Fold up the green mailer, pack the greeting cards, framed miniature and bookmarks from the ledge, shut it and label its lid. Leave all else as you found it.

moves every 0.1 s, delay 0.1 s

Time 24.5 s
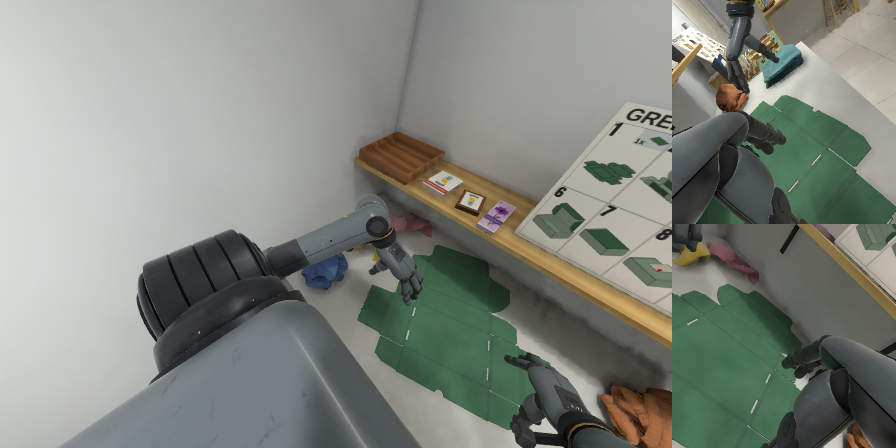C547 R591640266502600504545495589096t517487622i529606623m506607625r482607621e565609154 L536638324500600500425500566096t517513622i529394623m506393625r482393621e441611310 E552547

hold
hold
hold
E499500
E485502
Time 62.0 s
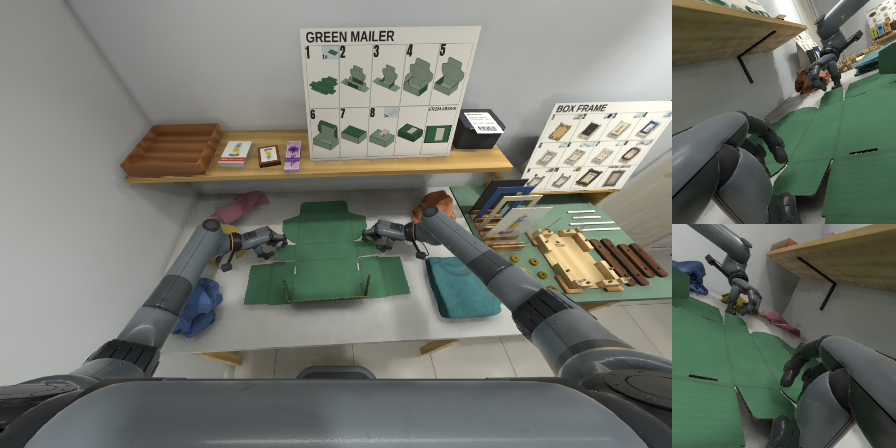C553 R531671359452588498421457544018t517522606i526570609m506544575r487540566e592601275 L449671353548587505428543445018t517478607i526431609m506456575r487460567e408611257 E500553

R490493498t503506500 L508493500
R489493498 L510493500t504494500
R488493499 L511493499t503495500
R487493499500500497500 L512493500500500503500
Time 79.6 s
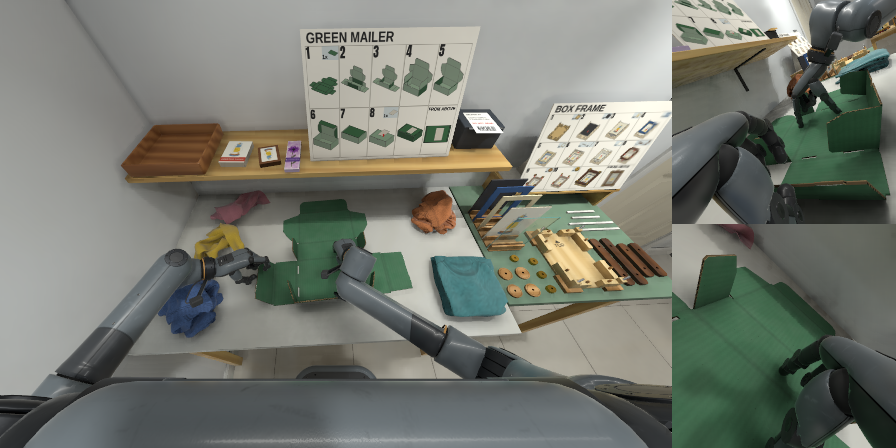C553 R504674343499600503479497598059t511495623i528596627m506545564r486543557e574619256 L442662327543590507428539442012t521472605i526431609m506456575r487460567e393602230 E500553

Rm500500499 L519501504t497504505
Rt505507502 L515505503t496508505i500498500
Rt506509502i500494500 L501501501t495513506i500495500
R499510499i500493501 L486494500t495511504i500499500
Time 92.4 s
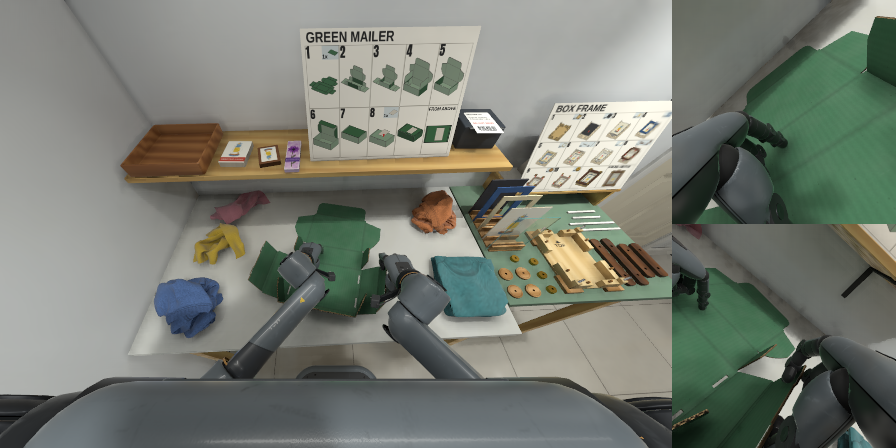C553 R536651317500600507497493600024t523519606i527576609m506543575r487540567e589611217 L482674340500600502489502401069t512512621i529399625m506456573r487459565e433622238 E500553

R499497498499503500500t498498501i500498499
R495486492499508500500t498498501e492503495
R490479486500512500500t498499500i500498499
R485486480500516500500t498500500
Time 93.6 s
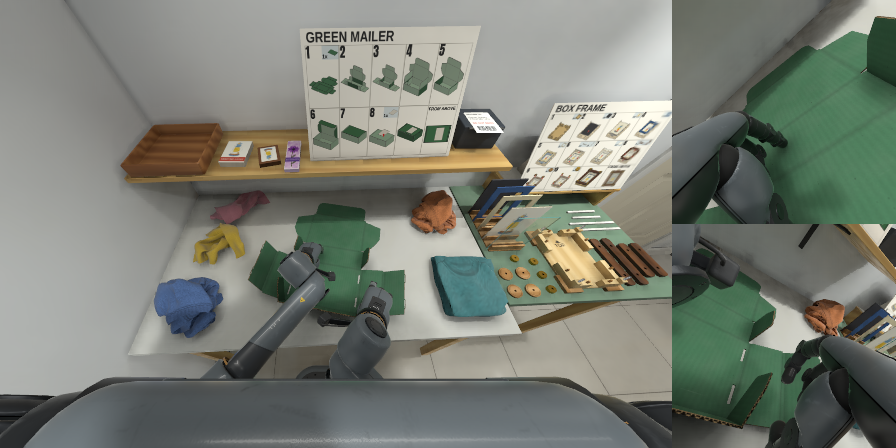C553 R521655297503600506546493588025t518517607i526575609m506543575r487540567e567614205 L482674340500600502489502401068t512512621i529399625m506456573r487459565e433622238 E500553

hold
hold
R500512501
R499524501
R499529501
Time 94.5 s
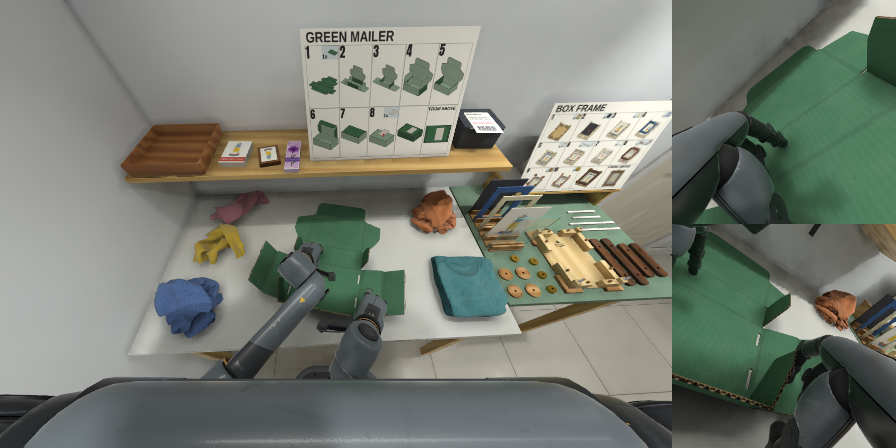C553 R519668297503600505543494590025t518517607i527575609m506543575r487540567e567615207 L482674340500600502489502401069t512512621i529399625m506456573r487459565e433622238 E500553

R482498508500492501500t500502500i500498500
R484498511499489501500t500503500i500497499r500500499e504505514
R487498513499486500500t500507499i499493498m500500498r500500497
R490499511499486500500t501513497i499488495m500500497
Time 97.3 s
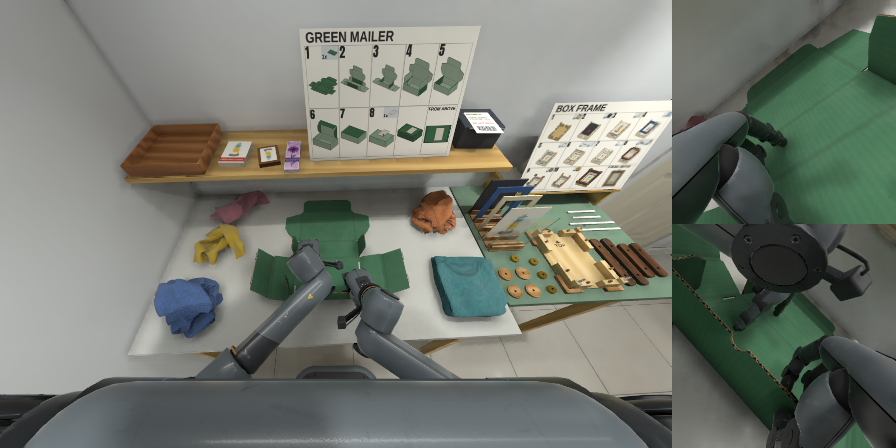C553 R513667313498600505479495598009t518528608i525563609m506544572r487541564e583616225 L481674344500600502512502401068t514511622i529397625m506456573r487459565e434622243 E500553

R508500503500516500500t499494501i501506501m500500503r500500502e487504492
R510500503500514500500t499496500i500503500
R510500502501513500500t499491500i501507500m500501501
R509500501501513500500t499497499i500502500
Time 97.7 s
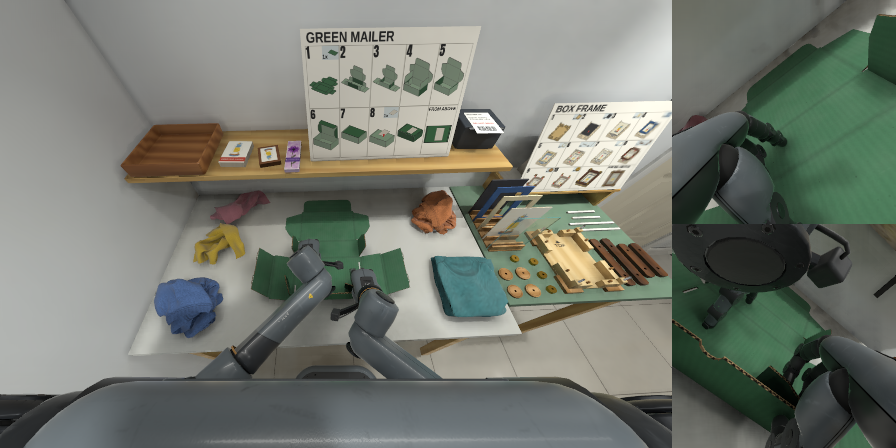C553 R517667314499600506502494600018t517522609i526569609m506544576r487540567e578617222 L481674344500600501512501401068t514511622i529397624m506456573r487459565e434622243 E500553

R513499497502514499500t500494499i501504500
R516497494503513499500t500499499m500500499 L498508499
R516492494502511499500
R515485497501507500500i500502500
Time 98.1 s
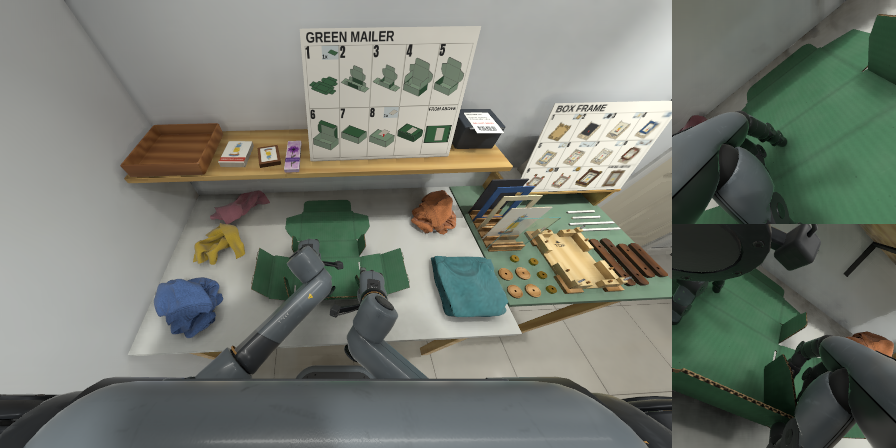C553 R523666312502600509521491597026t517517607i526574609m506544576r487540567e576616216 L481674344500600501512501401068t514511622i529397624m506456573r487459565e434622243 E500553

R516475503500497500500i500501500
R517469509500488501500t500499500i500502500
R515476513500483503500e535488510
R513488515500481504500t500498501i500503500
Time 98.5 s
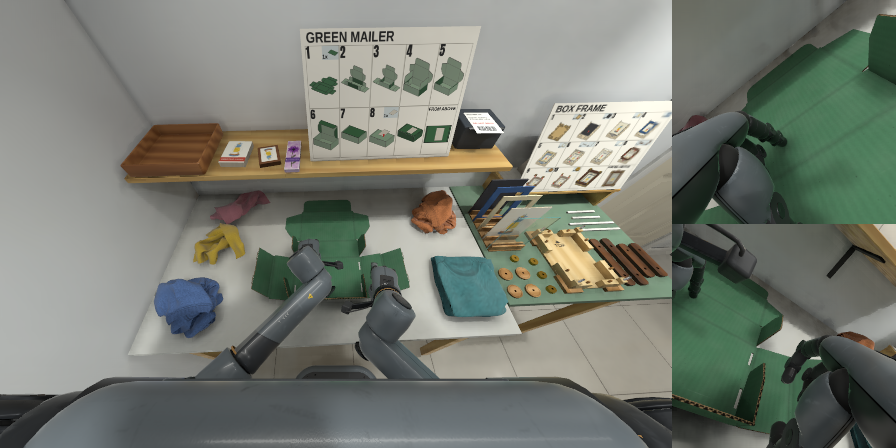C553 R529655314499600510514490599027t517517607i527575609m506544575r487540567e585613216 L481674344500600501512501401068t514511622i529397624m506456573r487459565e434622243 E500553

R512494517500481504500i500502500
R511496518501481504500t500498501i500502501
R512496517501481504500i500502501
R513496516500481504500t500497503i500503503
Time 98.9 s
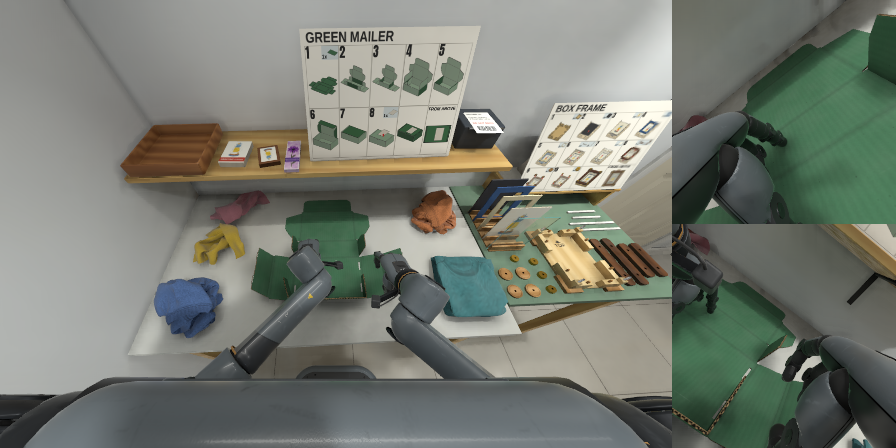C553 R534652320491599509485490598030t517515608i527578610m506544575r487540567e600605223 L481674344500600501512501401068t514511622i529397624m506456573r487459565e434622243 E500553

R512496517500481504500
R511496517500481505500t500497503i500502503
R511495516500481505500
R511496515500482505500t500498503i500502503
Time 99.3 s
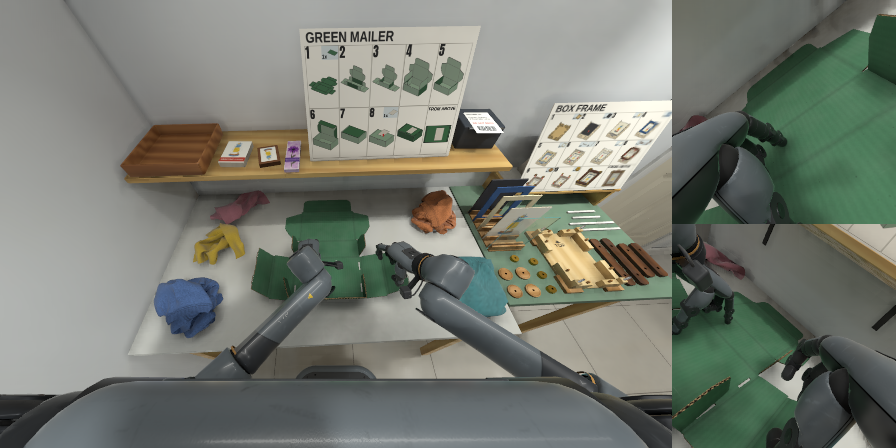C553 R539650327483598506459488590035t517511612i527581613m506544575r487540567e615591236 L481674344500600501512501401068t514511622i529397624m506456573r487459565e434622243 E500553

R513499514501482505500i500502503
R513502513502482506500t500498503i500502503
R512504510502487505500t500497505i500503505
R509505507502492504500
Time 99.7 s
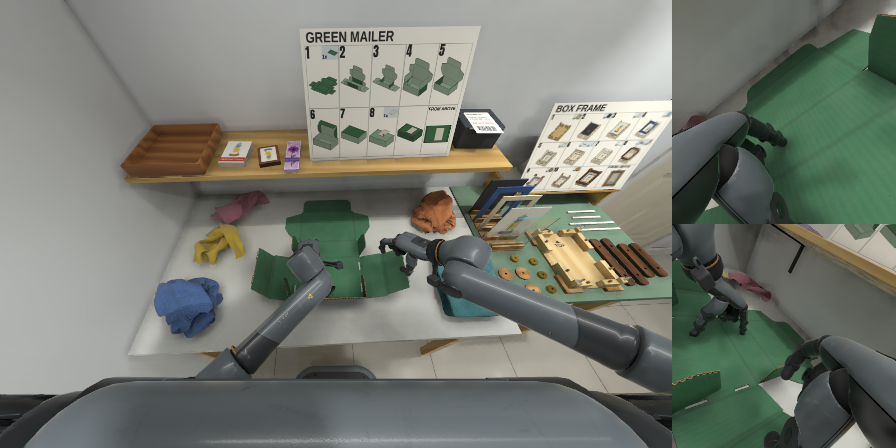C553 R543649332474597503438481576039t516509615i527584617m506544575r487540567e623574249 L481674344500600501512501401068t514511622i529397624m506456573r487459565e434622243 E500553

R506506504501493503500t501498503
R508506504501493502500
R508506505501494503500t500499501i500501501
R508506505502493503500t500499503i500503503
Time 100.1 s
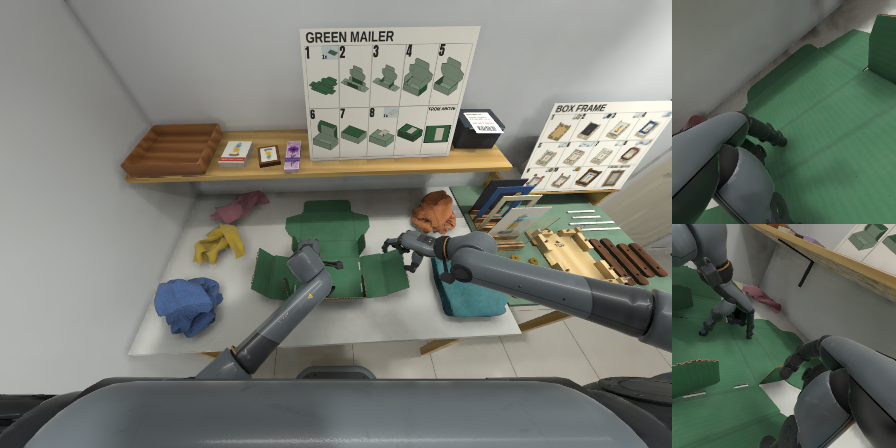C553 R547652334470595503431477569042t517506619i527586621m506544575r487540567e624564258 L481674344500600501512501401068t514511622i529397624m506456573r487459565e434622243 E500553

R507506504502490504500
R507507503502489505500t500498502i500500501
R509515504503488507500t500497502i500501502
R511527505504487508500
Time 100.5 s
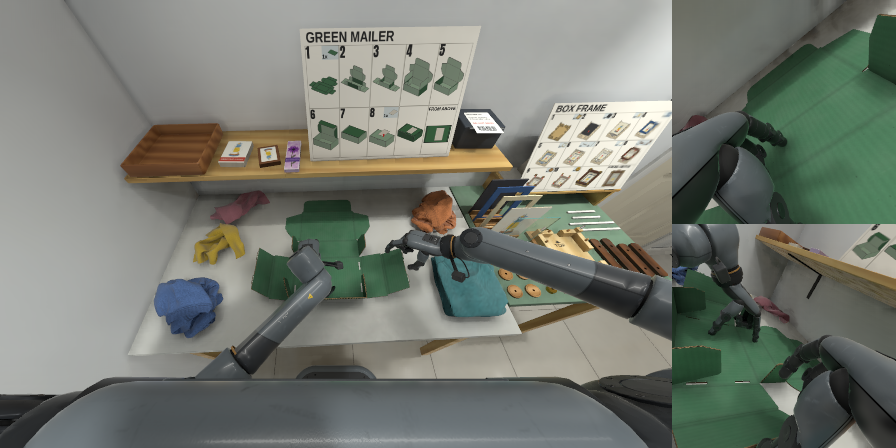C553 R550654336464593502424469557045t517504622i527589623m506544575r487540567e621574256 L481674344500600502512502401068t514511622i529397624m506456573r487459565e434622243 E500553

R508526504503490507500
R503514502501495503500
hold
hold
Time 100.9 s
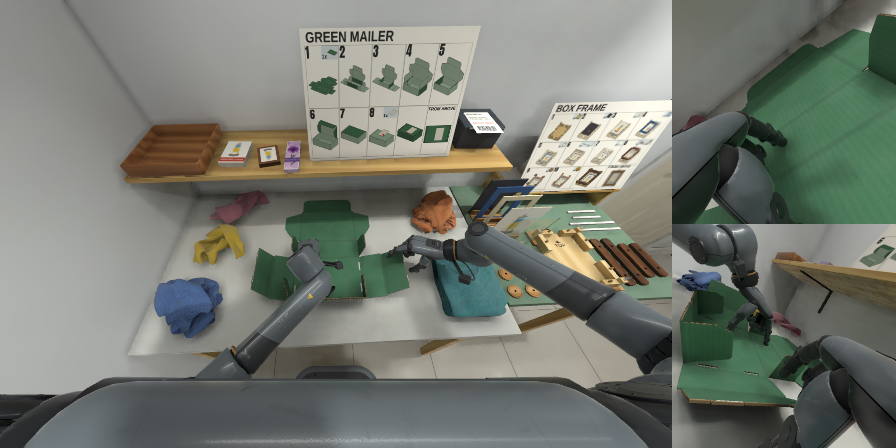C553 R553662337456590500421461547048t517502623i528590625m506544575r487540567e617584256 L481674343500600501512502401068t514511622i529397624m506456573r487459565e434622243 E500553

hold
hold
R491507501
R482513501t500498500i500502500
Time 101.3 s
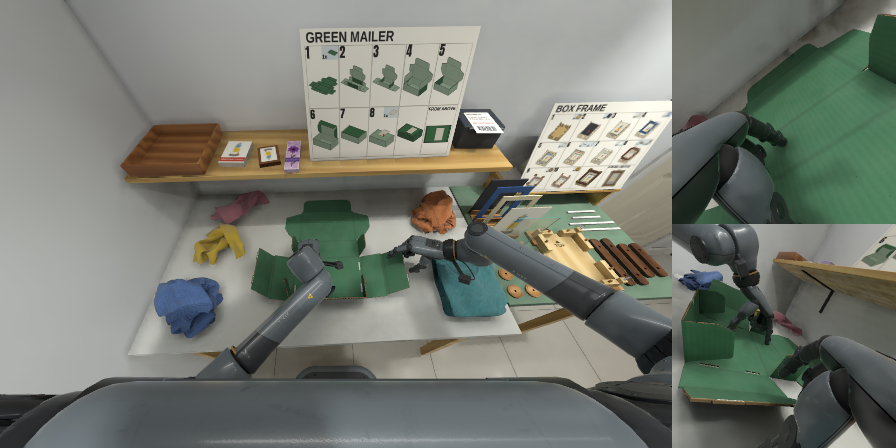C553 R552663337457590500420462547048t517502623i528590625m506544575r487540567e616585256 L481674344500600501512501401068t514511622i529397624m506456573r487459565e434622243 E500553

R474512501
R472506502t500498500i500502500
R475500502500501500500t500496500i500504500e497500508
R480495503499503500500t500498500i500502500e501495507
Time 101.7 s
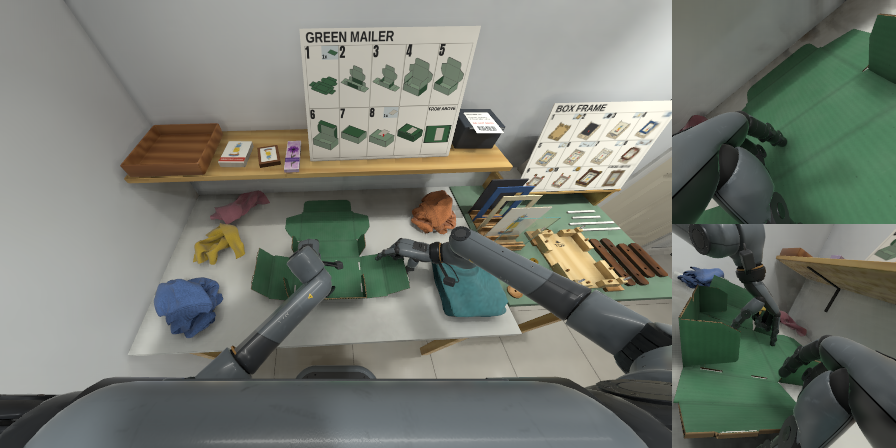C553 R542666337457590500421462547052t516499623i528592625m506544575r487540567e614588260 L481674344500600501512501401068t514511622i529397624m506456573r487459565e434622243 E500553

R486491503498503500500t501494500i501505500e503492505
R489486504499503500500t501497501i500502500e505490505
R488483504499503500500t501494500i501506500
R484481504499503500500t501500500i500503500
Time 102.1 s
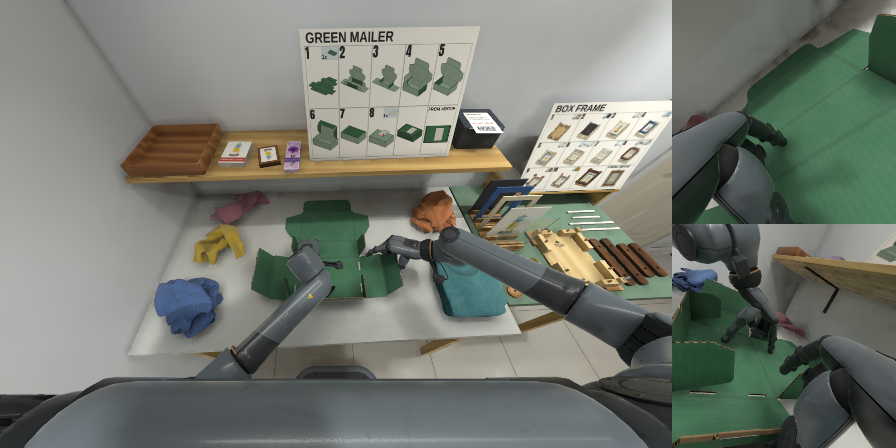C553 R536661338457590501422463551065t516489622i528597625m506544575r487541568e615583262 L481674344500600501512501401068t514511622i529397624m506456573r487459565e434622244 E500553

R481481505498503500500t502500500i500505499
R480482506498504500500t502503501i500502500r500498498
R478485506498504500500t503501500i501504499
R477487505498505500500t503503501e499480521
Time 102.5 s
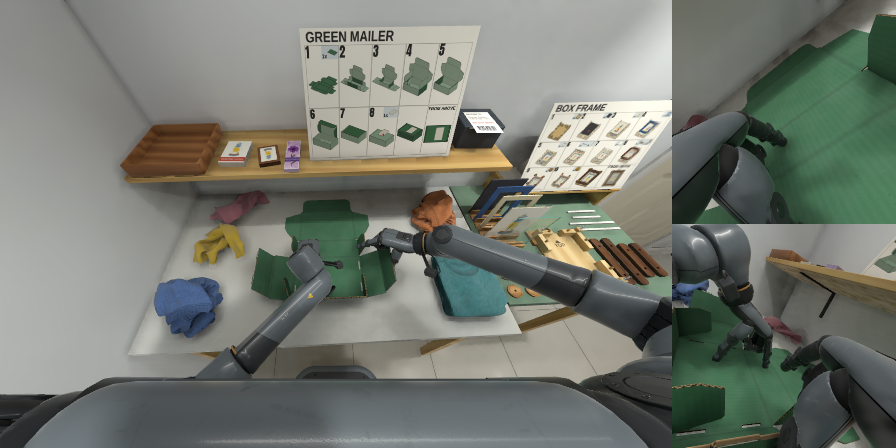C553 R528653339457590501424464554072t515485621i529603624m506544575r487541568e616577267 L481674344500600501512501401068t515511622i529397624m506456573r487459565e434622244 E500553

R478490505498505501500e497479524
R480493505498505501500t506507502e496488517
R480496504497505501500t508509503r500497498e495506505
R477499504t509511504
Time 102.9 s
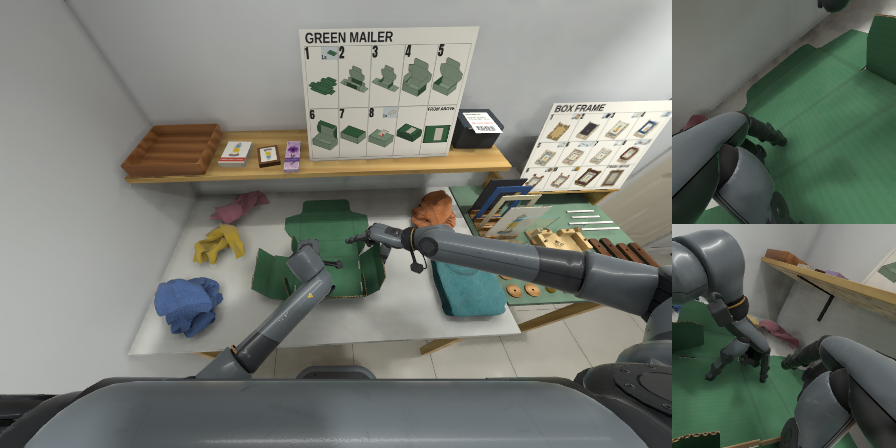C553 R520649339459591501425466557075t513483620i529605624m506544575r487542568e615572275 L480674344500600501513501401067t515510622i529396624m506456573r487459565e434622244 E500553

R479503505497505503500t510512504
R484506506497506503500t510512504r500496498
R490507506497506502500t510511503
R496507506497506502500t511508503
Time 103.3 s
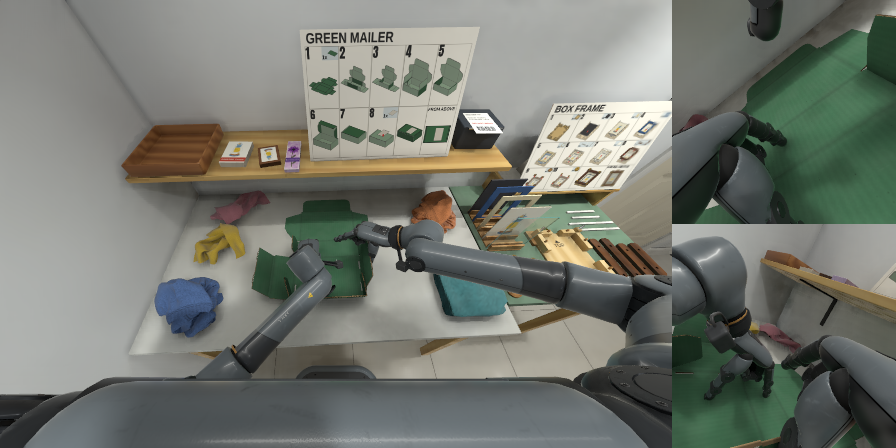C553 R511647339458591501426465558071t514487621i529605624m506544575r487543567e613581273 L481674344500600501513501401067t515510622i529397624m506456573r487459565e434622244 E500553

R500506506t511507502r500495498 L499509499
Rt511505501
Rt512504501r500494497
hold
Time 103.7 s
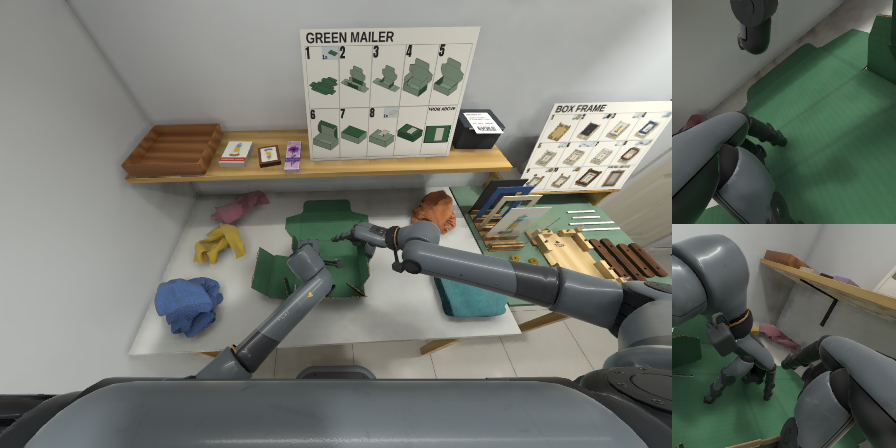C553 R510647339458591501427465558068t515490622i529605624m506544575r487542568e612581272 L481674344500600501512501401067t514510622i529397624m506456573r487459565e434622244 E500553

R502505505t512503501r501494497
Rr501494497
Rr501493496
Rt512504501
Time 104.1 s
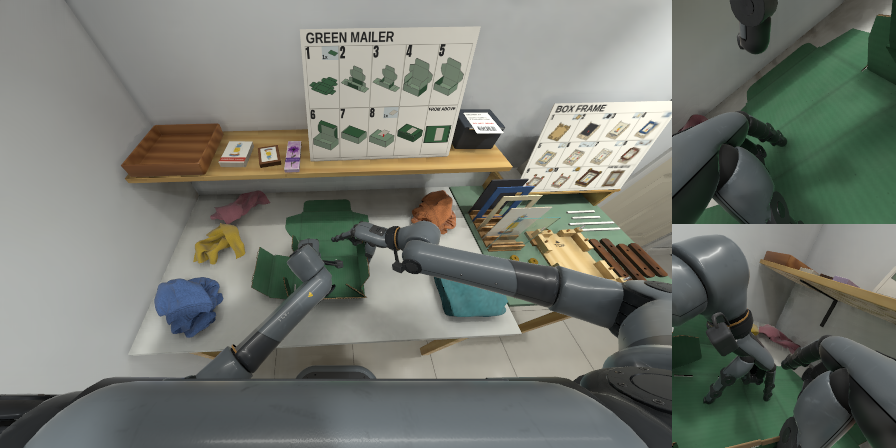C553 R510647339457590502427464558069t516489621i529605624m506544575r487541568e612581272 L481674344500600501512501401067t514509622i529397624m506456573r487459565e434622244 E500553

hold
Rt512504501
Rr500494496
hold
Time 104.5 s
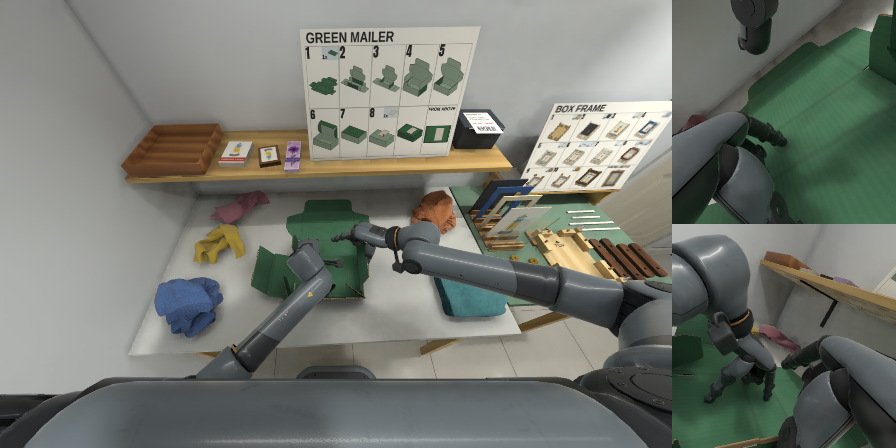C553 R510647339457590502427464558069t517489621i529605624m506544575r487541568e612581272 L481674344500600500512500401066t514509623i529397624m506456573r487459565e434622244 E500553

Rr500494495
hold
hold
R502505505
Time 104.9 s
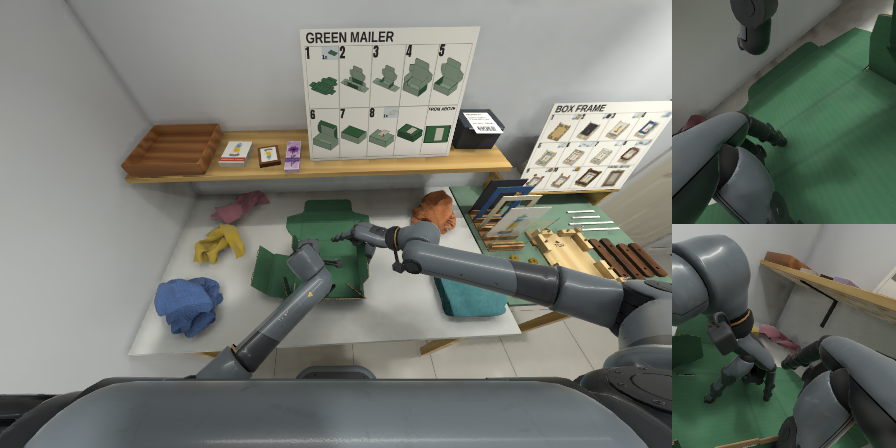C553 R510647339457590502427464558069t517489621i529605624m506544575r487541567e612581272 L481674344500600500512500401066t514509623i529397624m506456573r487459565e434622244 E500553

hold
hold
hold
hold
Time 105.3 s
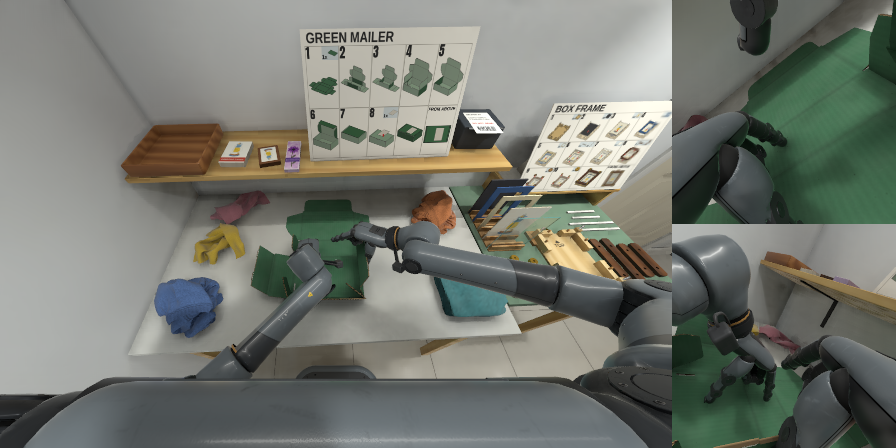C553 R510647339457590502426464558069t517489621i529605624m506544575r487541567e612581272 L481674344500600500512500401066t514509623i529397624m506456573r487459565e434622244 E500553

Rr500494494
hold
hold
hold
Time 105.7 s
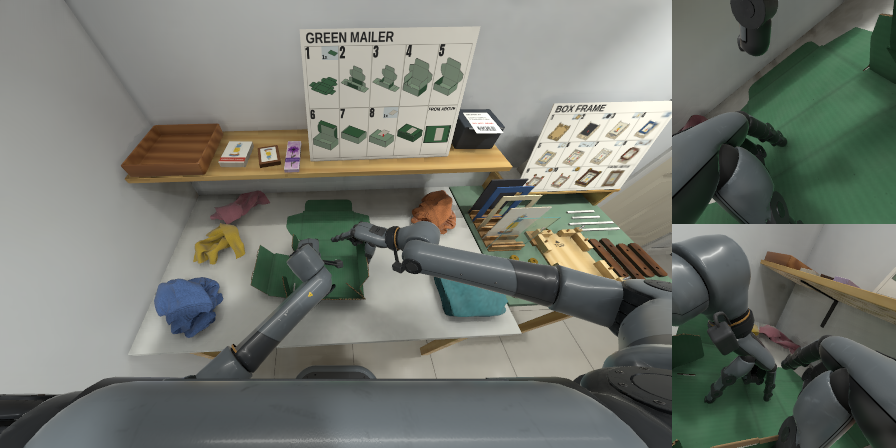C553 R510647339457590502427464558069t518489621i529605624m506544575r487540567e612581272 L481674344500600500512500401065t514508623i529397625m506456573r487459565e434622244 E500553

Rt510504501
hold
hold
hold
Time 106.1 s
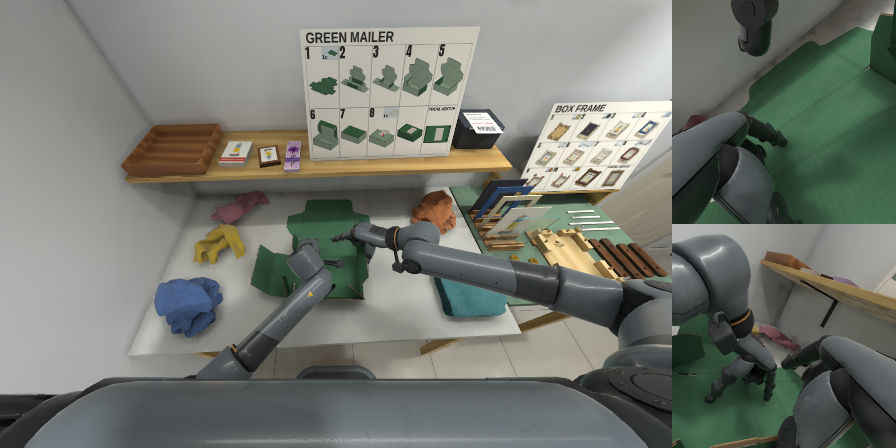C553 R510647339457590502427464558069t518489621i529605624m506544575r487540567e612581272 L481674344500600500512500401065t514508623i529397625m506456573r487459565e434622244 E500553

Rt509504501
hold
hold
hold
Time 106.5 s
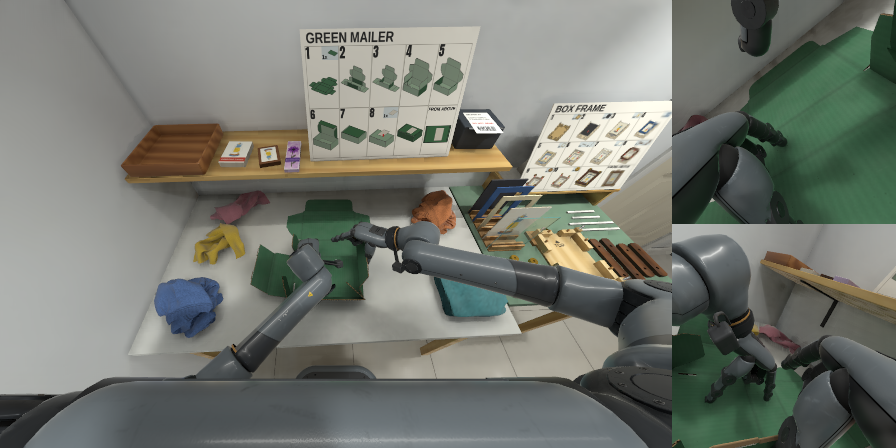C553 R510647339457590502427464558069t518489621i529605624m506544575r487540567e612581272 L481674344500600500512500401065t514508623i529397625m506456573r487459565e434622244 E500553

hold
hold
hold
Rt508504501
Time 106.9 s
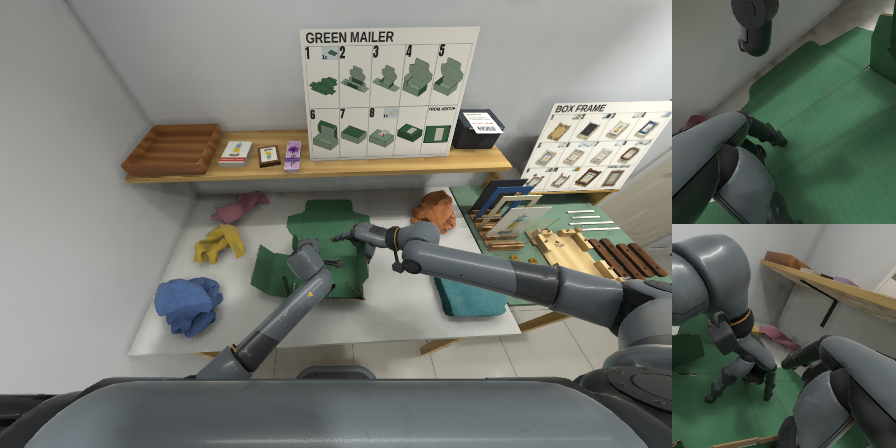C553 R510647339457590502427464558069t518489621i529605624m506544575r487540567e612581272 L481674344500600500512500401065t514508623i529397625m506456573r487459565e434622244 E500553

hold
hold
hold
hold
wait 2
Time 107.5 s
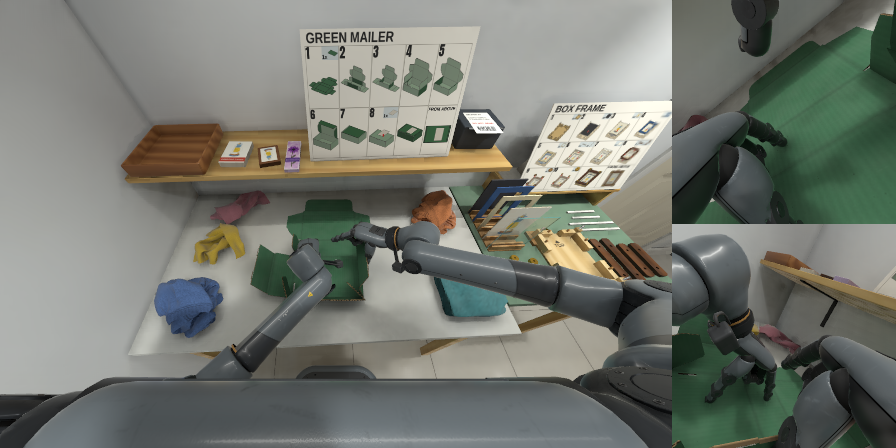C553 R510647339457590502427464558068t518489621i529605624m506544575r487540567e612581272 L481674344500600500512500401065t514508623i529397625m506456573r487459565e434622244 E500553

Rr500495495
Rt507504502
hold
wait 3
Rt508506501
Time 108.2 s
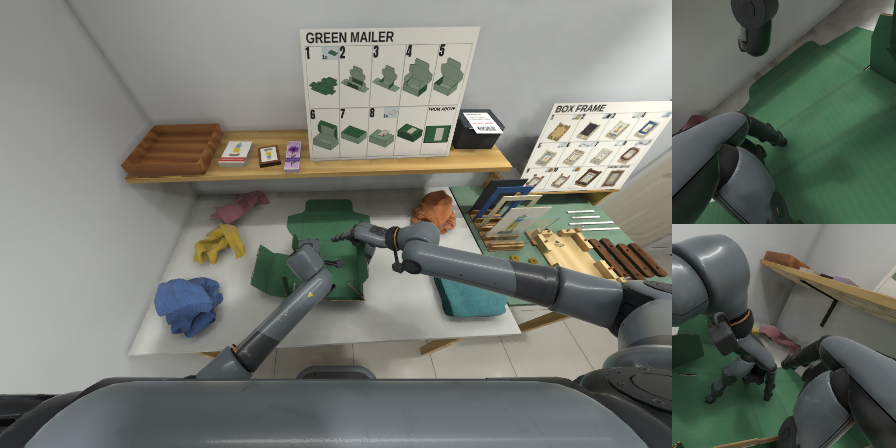C553 R510647339457590501427464558069t517489621i529605624m506544575r487540567e612581272 L481674344500600500512500401065t514508623i529397625m506456573r487459565e434622244 E500553

hold
Rt507505501
hold
hold
Rt507504502
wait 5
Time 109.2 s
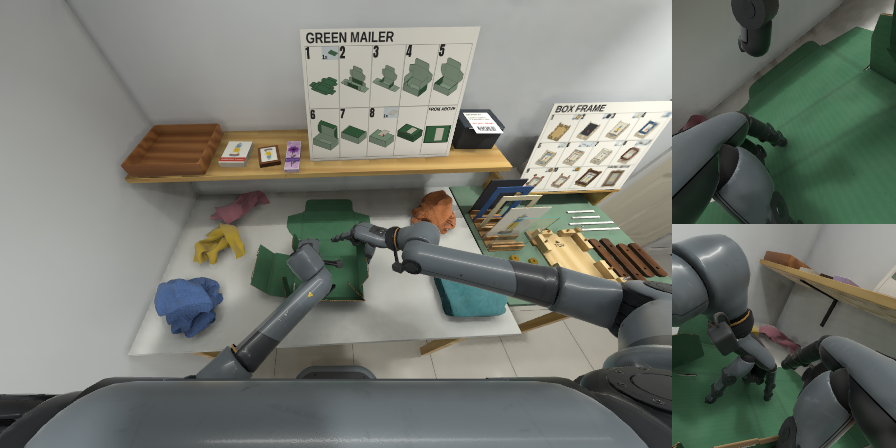C553 R510647339457590501427464558070t517488621i529605624m506544575r487540567e612581272 L481674344500600500512500401065t514508623i529397625m506456573r487459565e434622244 E500553

Rt507505501
hold
hold
hold
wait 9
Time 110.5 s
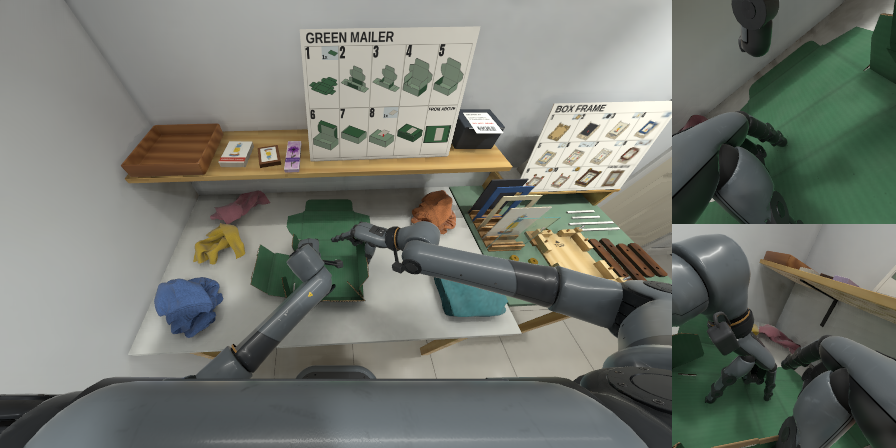C553 R510647339457590501427464558069t517489621i529605624m506544575r487540567e612581272 L481674344500600501512501401065t514508623i529397625m506456573r487459565e434622244 E500553

hold
hold
hold
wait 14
R508504504498503501500t502509503i500495501r500498499
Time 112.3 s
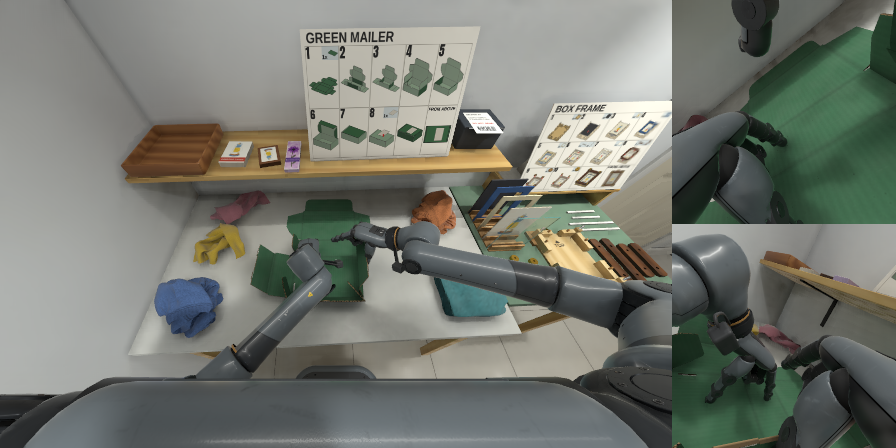C553 R510647339457590501427464558069t517489621i529605624m506544575r487540567e612581272 L481674344500600501512501401065t514508623i529397625m506456573r487459565e434622244 E500553

R514504502499500501500t500508503r500499500
R518504502499499500500t500508502r500499500e507474509
R522505504500500499500t500506502i500499500r500499500e506479504
R522505502500498500500t500507502i500498500r500499500e506490496
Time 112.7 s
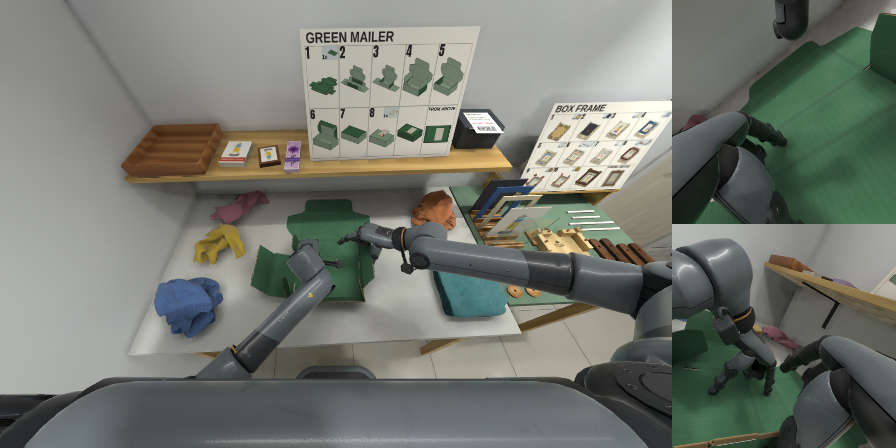C553 R517648338458591502424463554064t517491622i528600625m506544575r487541566e615571275 L481674344500600501512501401065t514508623i529397624m506456573r487459565e434622244 E500553

R526505498502492500500t500504501i499495500e507507482
R532506493504487499500i499493500
R535509491505484498500i499489495
R533510491506483497500i499488490
